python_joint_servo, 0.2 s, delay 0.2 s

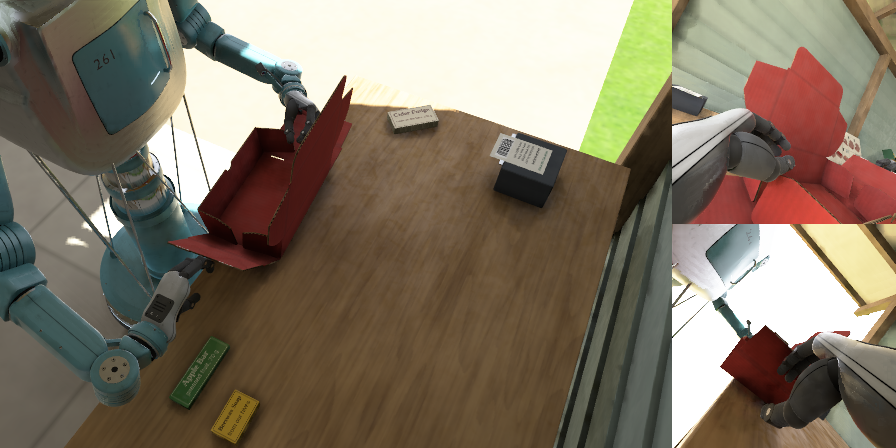R joints 28 35 -12 58 118 -98 -102, 429 -261 851, 0 71 -71, 1 71 71, 45, tips 15 17 124, 21 77 125, 4 76 125. L joints -6 12 0 94 115 -50 -39, 410 117 859, 11 -98 -19, -93 -4 -36, 13, tips 17 -51 121, 21 -77 125, 3 -81 125. Torso joints 313. Base. Camera 857 -576 1689, -26 52 -81, 90 43 0
right.servo_j([0.496, 0.618, -0.205, 1.016, 2.063, -1.704, -1.778])
right.gripper.move(0.045)
right.move_thumb(0.015, 0.017, 0.124)
right.move_index(0.021, 0.077, 0.125)
right.move_middle(0.004, 0.076, 0.125)
left.servo_j([-0.102, 0.211, 0.001, 1.634, 2.001, -0.876, -0.682])
left.gripper.move(0.013)
left.move_thumb(0.017, -0.051, 0.121)
left.move_index(0.021, -0.077, 0.125)
left.move_middle(0.003, -0.081, 0.125)
torso.move(0.313)
base.move(0.000, 0.000, 0.000)

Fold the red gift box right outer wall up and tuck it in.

right.servo_j([0.462, 0.609, -0.187, 1.150, 2.085, -1.663, -1.689])
right.move_thumb(0.015, 0.017, 0.125)
left.servo_j([-0.104, 0.208, 0.000, 1.629, 2.001, -0.876, -0.684])
left.gripper.move(0.017)
left.move_thumb(0.015, -0.047, 0.122)
left.move_index(0.021, -0.078, 0.125)
left.move_middle(0.002, -0.080, 0.125)
